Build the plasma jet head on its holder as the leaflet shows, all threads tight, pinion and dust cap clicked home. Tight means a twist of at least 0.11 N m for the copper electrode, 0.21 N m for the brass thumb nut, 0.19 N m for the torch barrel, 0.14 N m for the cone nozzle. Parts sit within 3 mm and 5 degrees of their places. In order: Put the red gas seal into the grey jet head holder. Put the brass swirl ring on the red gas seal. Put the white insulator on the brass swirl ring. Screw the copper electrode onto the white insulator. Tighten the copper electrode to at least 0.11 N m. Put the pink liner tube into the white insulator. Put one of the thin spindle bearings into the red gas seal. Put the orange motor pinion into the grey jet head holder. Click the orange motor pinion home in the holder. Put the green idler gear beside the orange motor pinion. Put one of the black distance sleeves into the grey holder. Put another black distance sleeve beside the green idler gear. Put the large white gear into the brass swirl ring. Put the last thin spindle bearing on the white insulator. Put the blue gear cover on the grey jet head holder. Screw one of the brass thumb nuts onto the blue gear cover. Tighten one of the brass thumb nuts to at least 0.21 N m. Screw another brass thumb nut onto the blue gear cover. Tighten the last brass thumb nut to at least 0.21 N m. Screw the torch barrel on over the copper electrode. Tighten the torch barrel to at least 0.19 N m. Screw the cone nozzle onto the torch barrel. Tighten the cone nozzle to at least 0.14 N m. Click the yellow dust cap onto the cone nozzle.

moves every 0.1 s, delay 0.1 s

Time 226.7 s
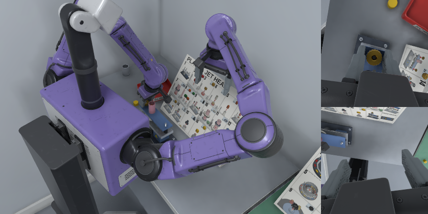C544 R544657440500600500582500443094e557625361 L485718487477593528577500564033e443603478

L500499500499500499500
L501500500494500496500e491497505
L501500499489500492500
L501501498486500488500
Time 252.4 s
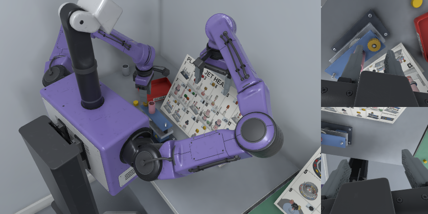C544 R544657440500600500582500443094e557625361 L486707486500600500522500598041e413641528

L500496500500439500500
L500498500500434500500
L500499499500433500500
L500499499500432500500e500478490
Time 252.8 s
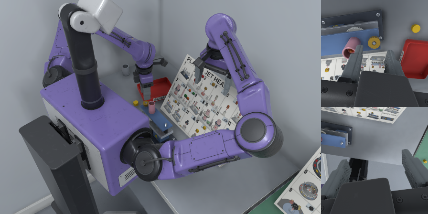C544 R544657440500600500582500443094e557626361 L486706486500600500447500585041e413635525

L500500500500432500500
L500500500500432500500
L500500500500432500500
L500500500500432500500e501476485
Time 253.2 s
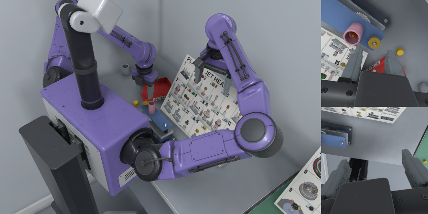C544 R544657440500600500582500443094e557626361 L486707486500600500407500536041e413627521

L500499500500432500500
L495502505500439500500
L486506515500453500500
L477511525500466500500
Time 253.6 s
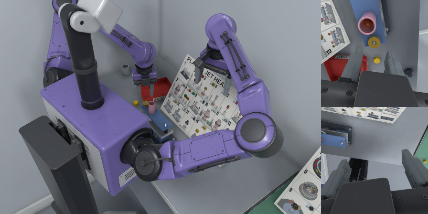C544 R545657440500600500582500443094e557626361 L484707487500600500405500469041e412621517

L469515532500473500500e463511506
L465517536500475500500
L463518537500475500500
L463518538500475500500
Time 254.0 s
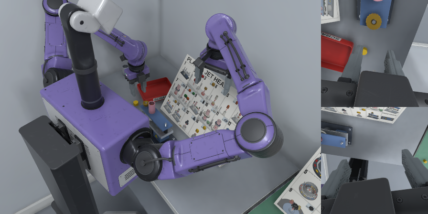C544 R544657441500600500582500443094e557626361 L474712498501600500418500443041e399625518

L463518537500475501500e455523502
L463518538501475501500e456526500
L463518538501475501500e456529498
L463519538501475501500e454539498
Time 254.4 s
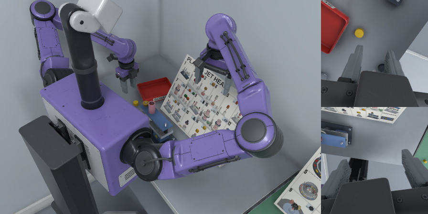C544 R544657440500600500582500443094e557625361 L463717510501600500437500422041e385633519

L462519538500475501500e453555497
L464518536500476501500e453569495
L467516532500479501500e457590491
L473515528501481501500e469606487
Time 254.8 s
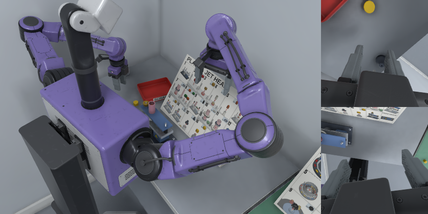C544 R544657440500600500582500443094e557625361 L451723523501600499462500407041e369653517

L474515527501482501500e478599481
L471517531501480501500e483575476
L464518536501477502500e484548474
L461519538501475502500e483528475
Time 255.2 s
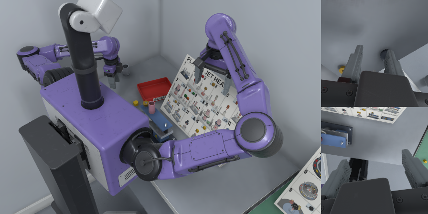C544 R544657440500600500582500443094e557625361 L444728531501600499480500402041e362680511

L459519539501474502500
L459519540500474501500
L460519540500474501500
L461519540500474501500e493516484
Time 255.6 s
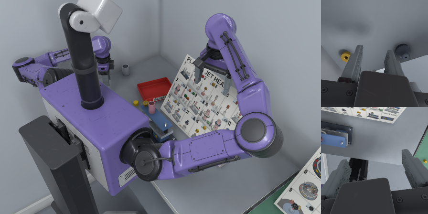C544 R544657440500600500582500443094e557625361 L430734545501600499512499401041e358687504

L463518537501476501500e497514488
L467517532501479501500e498511491
L475514524501484501500e499508494
L485509515501490501500
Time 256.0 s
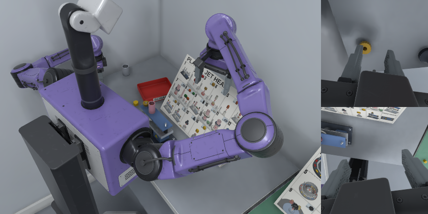C544 R544657440500600500582500443094e557625361 L422739554501600499532499405041e357691500

hold
hold
hold
L499500500
L499500500500500500500
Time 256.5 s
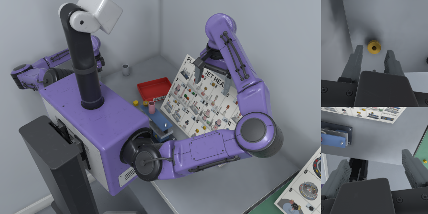C544 R544657440500600500582500443094e557625361 L420740556500600500536500407041e357691500

L499505500
L500514500
L500521500
L501523500e503509497
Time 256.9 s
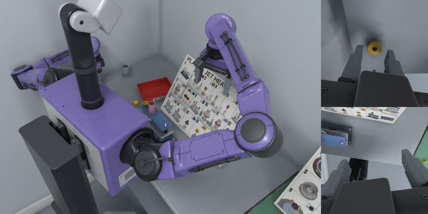C544 R544657440500600500582500443094e557625361 L420744556500600500536500407041e357692500

L500518500
L500511500
hold
hold
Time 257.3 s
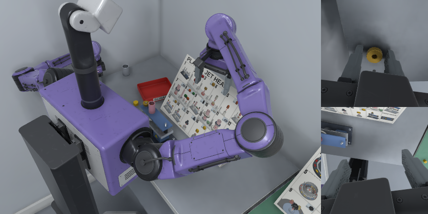C544 R544657440500600500582500443094e557625361 L420748556500600500536500407041e358694499

hold
L500500500500500500460
hold
hold
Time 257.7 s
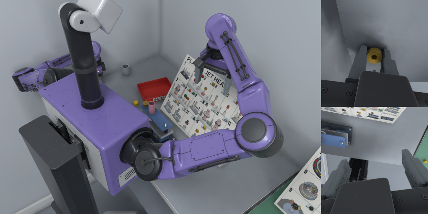C544 R544657440500600500582500443094e557625361 L420748556500600500536500407027e358694499

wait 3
L501498499500499500500
L504487496500496500500
L508475490500491500500
L517469480500485500500e497485506
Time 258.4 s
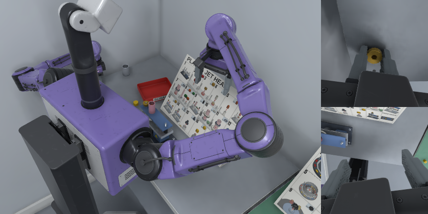C544 R544657441500600500582500443094e557625361 L421745555500600500540500408027e357692500

L526469469500480500500e498481509
L533471462500476500500e500479512
L536474458499475500500e503475516
L537475456499474500500e506472519
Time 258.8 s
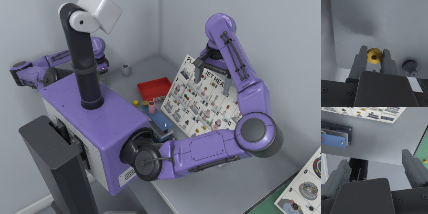C544 R544657440500600500582500443094e557625361 L430736545500600501560501420027e357686503

L538475456499474500500e509469522
L538475455499474500500
L538476455499474500500
L538476455499474499500
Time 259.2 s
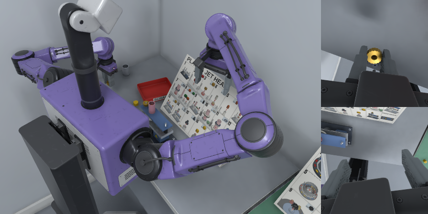C544 R544657440500600500582500443094e557625361 L443727529499600501582501443027e360675510

L538476455499474499500
L538475455499474499500
L538475455500473500500
L538475455500473500500
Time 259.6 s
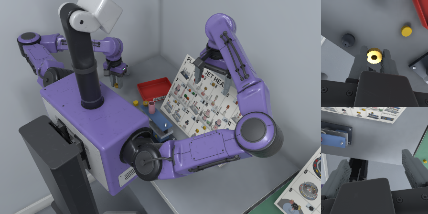C544 R544657441500600500582500443094e557625361 L453720517500600500593501464027e370658519

L538475455500473499500
L538475455499474499500e550443506
L538475455499474499500e552446501
L538476455499474499500e554449495
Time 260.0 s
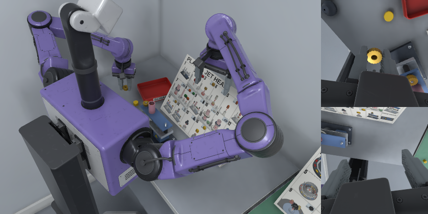C544 R544657440500600500582500443094e557625361 L465713503499600501600501493027e386638522

L539476455499474499500e555450490
L539475455499474499500e554453484
L539475455499474499500e552457479
L539477455499473499500
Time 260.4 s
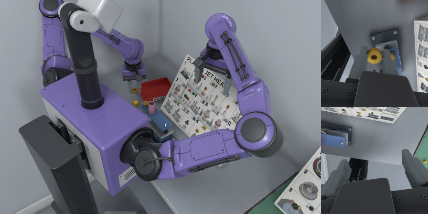C544 R544657440500600500582500443094e557625361 L478704488499600500597501524027e403623518

L539480454499473499500e551457462
L540485453500474499500e552455452
L541492453500474499500e553455439
L541503453500474499500e554461430
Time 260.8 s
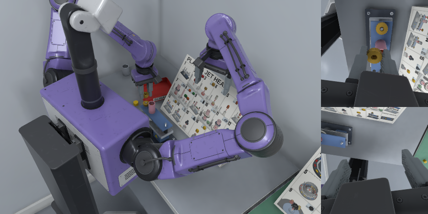C544 R544657441500600500582500443094e557625361 L489700475499600500588501547027e420609504

L540513455499473499500e553469424
L538522457500473499500e553479421
L536528461500474499500e550491427
L530531469500477498500e544500442
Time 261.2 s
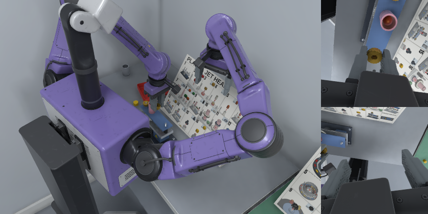C544 R544657440500600500582500443094e557625361 L501705461498600500571501570027e437600480

L523530478500481498500e535506456
L515522487500487498500e522505472
Le512503484
hold
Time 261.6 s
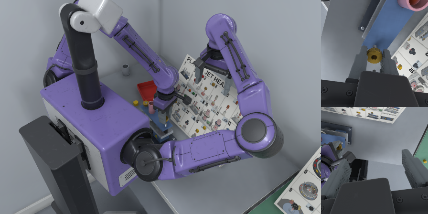C544 R545657440500600500582500443094e557625361 L507714455500600500558500582027e446602469

hold
hold
hold
L500503500
L501506500
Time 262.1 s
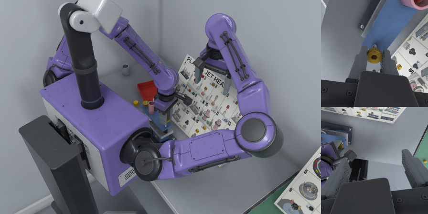C544 R544657440500600500582500443094e557625361 L507714455500600500558500582027e446602469

L500509500
L500510500
L500512500
L500512500500504500500
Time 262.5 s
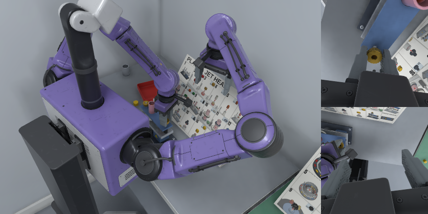C544 R544657440500600500582500443094e557625361 L507716455500600500558500582027e448603468

L500510500500522500500
L500506500500543500500e504509526
L500502500500560500500e503511536
L500501500499568500500
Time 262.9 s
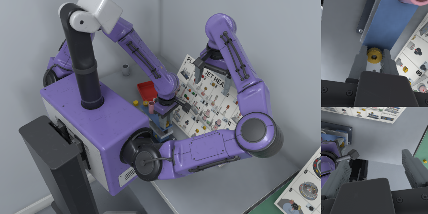C544 R544657440500600500582500443094e557626361 L507719455500600500582500557027e450605474

L500501500499571500500
L501501500499572500500e502520543
L501501500500572500500
L501501500500573500500e502526543
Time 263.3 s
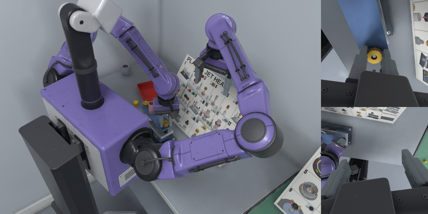C544 R544657440500600500582500443094e557626361 L507719455500600500599500483027e450610486

L501501500500573500500
L501501500499573500500e502530540
L501501500500573500500
L501501500500573500500e502533534
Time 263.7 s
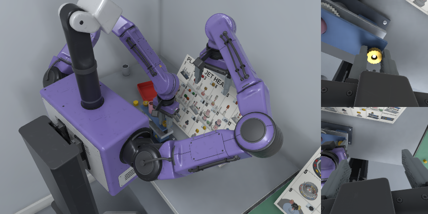C544 R544657440500600500582500443094e557625361 L507719455500600500565500424027e451619498

L501501500500572500500
L501501500500572500500e502535529
L501501500500572500500
L501501500500573500500e502534523
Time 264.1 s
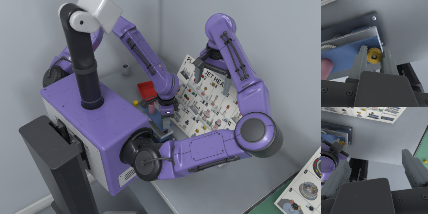C544 R544657440500600500582500443094e557625361 L507719455500600500492500400027e451629507

L501501500500573500500
L501501500500573500500e501533518
L501501500500573500500
L501501500500573500500e501534514
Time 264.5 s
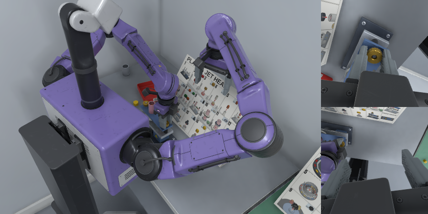C544 R544657440500600500582500443094e557625361 L507719455500600500417500444027e452638513

L501501500500572500500
L501501500500572500500e501533511
L501501500500573500500
L501501500500573500500e501533508
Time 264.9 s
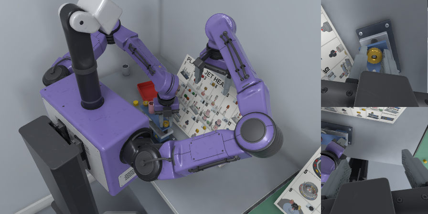C544 R544657440500600500582500443094e557625361 L507719455500600500400500510027e452648516

L500501500500573500500
L500501500500572500500e500533506
L500501500500572500500
L500501500500573500500e500534504
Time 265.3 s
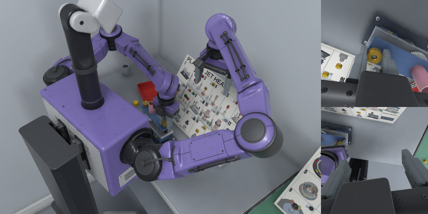C544 R544657440500600500582500443094e557626361 L507719455500600500437500578027e452658518

L500501500500573500500
L500501500500573500500e500533500
L500501500500573500500
L500501500500573500500e500531498
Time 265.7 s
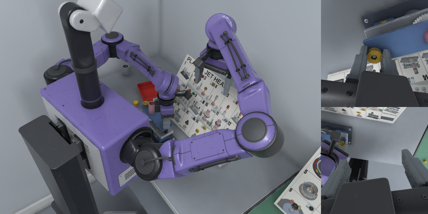C544 R544657440500600500582500443094e558625361 L507719455500600500511500599027e452667519

L500501500500573500500
L500501500500569500500e500531496
L500501500500550500500
L500501500500529500500
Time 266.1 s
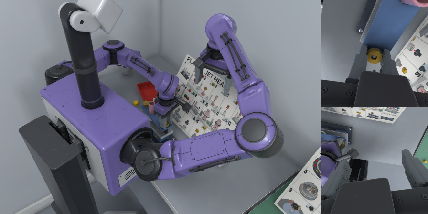C544 R544657440500600500582500443094e557625361 L507719455500600500577500564027e452676518

hold
hold
hold
hold
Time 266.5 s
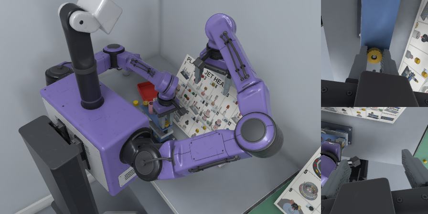C544 R544657440500600500582500443094e557625361 L507719455500600500587500550027e452677517

L500501501500500500510
hold
L500500500500496500500
L500499500500478500500
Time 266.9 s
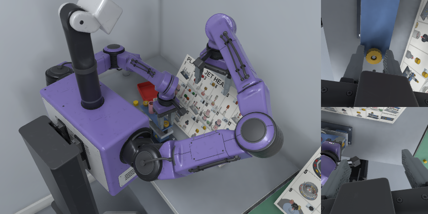C544 R544657440500600500582500443094e557625361 L507720455500600500587500549037e452677517

L500499500500457500500e500483503
L500500500500440500500
L500500500500432500500
L500500500500429500500e500470503
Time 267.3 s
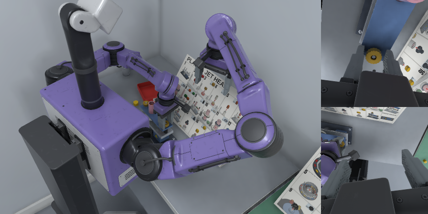C544 R544657440500600500582500443094e557625361 L507720455500600500557500582037e452671518

L500499500500428500500e499471502
L500499500500428500500
L500499500500427500500e499473500
L500500500500427500500
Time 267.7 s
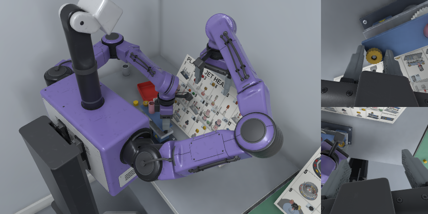C544 R544657440500600500582500443094e557626361 L507719455500600500482500598037e452661519

L500500500500427500500e499473498
L500500500500428500500
L500499500500428500500e499471495
L500499500500428500500
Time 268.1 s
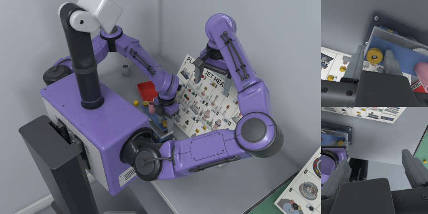C544 R544657440500600500582500443094e557625361 L507720455500600500417500556037e452652517

L500499500500428500500e499470492
L500500500500428500500
L500500500500428500500e499471490
L500500500500427500500
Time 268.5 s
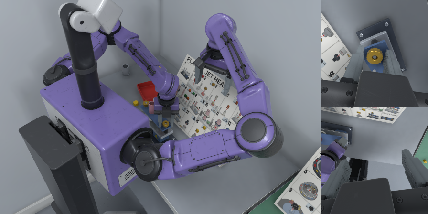C544 R544657440500600500582500443094e557625361 L507720455500600500402500481037e452642515

L500499500500427500500e499470486
L500499500500427500500
L500499500500428500500e499470483
L500500500500428500500
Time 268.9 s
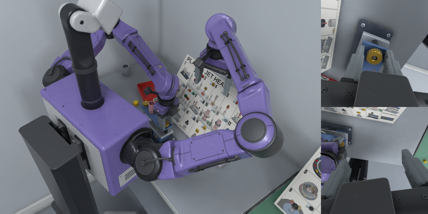C544 R544657440500600500582500443094e557625361 L507720455500600500445500417037e452632509

L500500500500428500500e499471479
L500500500500428500500
L500499500499428500500e498471474
L500499500500428500500
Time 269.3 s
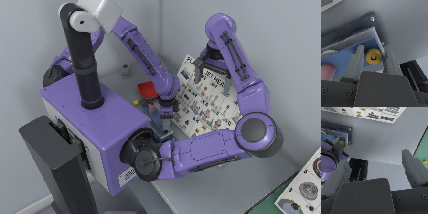C544 R544657440500600500582500443094e557625361 L507720455500600500520500402037e452623502

L500499500500428500500e498472470
L500499501500427500500
L500499501500427500500e498475466
L500500501500428500500
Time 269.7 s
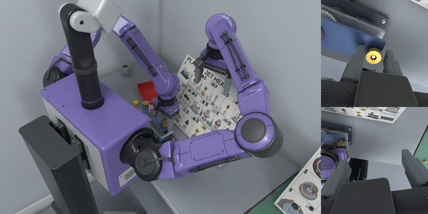C544 R544657440500600500582500443094e557625361 L507719455500600500584500445037e451614492

L500500500500428500500e498479462
L500500500500428500500
L500499500500428500500e498483460
L500499500500428500500
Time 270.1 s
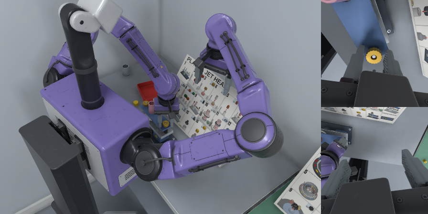C544 R544657440500600500582500443094e557625361 L507720455499600500595501531037e450607479

L500500500500431500500e498488462
L501500500500450499500
L500500500500471499500
hold
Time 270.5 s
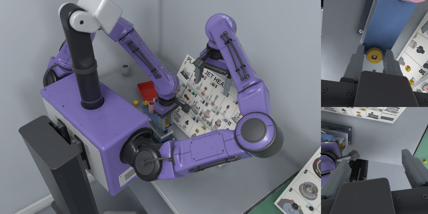C544 R544657440500600500582500443094e557625361 L507719455500600500563500578037e450604469

L500500501500496500500
hold
hold
L500500500500500500463
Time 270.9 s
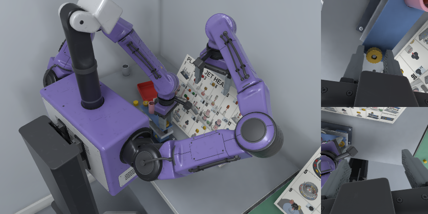C544 R544657440500600500582500443094e557625361 L507719455500600500557500582037e450604469

hold
hold
hold
L500500500500504500500
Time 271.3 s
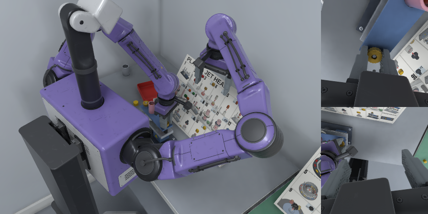C544 R544657440500600500582500443094e557625361 L507719455500600500557500582025e450604469

L500500500500522500500
L500500500500543500500e501507525
L500500500500560500500
L500500501500568500500e502514541
